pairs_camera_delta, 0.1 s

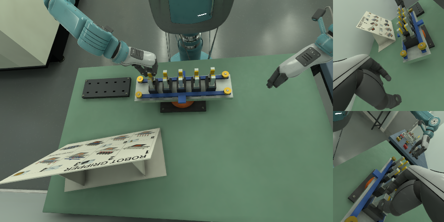R -60 -138 607, 13 36 92, 99 -3 -13, 6, tips 15 31 125, 16 59 126, 7 45 62. L 361 -96 533, 13 36 93, 87 -49 7, 24, tips 16 -20 124, 15 -74 125, 6 -44 74. Base. Camera 678, -13 -36 -92

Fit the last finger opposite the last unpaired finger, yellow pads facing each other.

R: position x=-1 y=-3 z=-8 grip=+5 thumb thumb_x=+0 thumb_y=-4 thumb_z=+0 index index_x=-1 index_y=+6 index_z=+0 middle middle_x=+0 middle_y=-1 middle_z=+2 | L: grip=+1 thumb thumb_x=+0 thumb_y=+0 thumb_z=+0 index index_x=-1 index_y=+0 index_z=+0 middle middle_x=+0 middle_y=+0 middle_z=+0 | base forward=+0 left=+0 turn_left=+0.0
